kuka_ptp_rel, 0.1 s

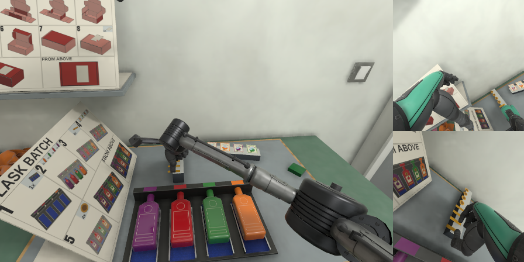R joints 64 10 -64 75 27 -79 56, 601 20 86, 0 0 -100, 100 -1 0, 9, tips 18 30 106, 18 64 107, 6 43 74, -10 40 66, -21 39 59. L joints 114 14 -49 66 49 -105 36, 560 80 572, 22 0 -98, -98 0 -22, 96, tips 15 12 123, 21 -106 124, 4 -106 125, -13 -107 122, -28 -104 102. Torso joints 319. Base. Head -6 29. Camera 116 -9 527, 84 -9 -53, -10 -99 1

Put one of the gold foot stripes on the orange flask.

R: PTP_REL {A1 -0.24, A2 0.02, A3 -0.08, A4 -0.26, A5 -0.16, A6 0.41, A7 -0.02}
R: GRIP(6.4)
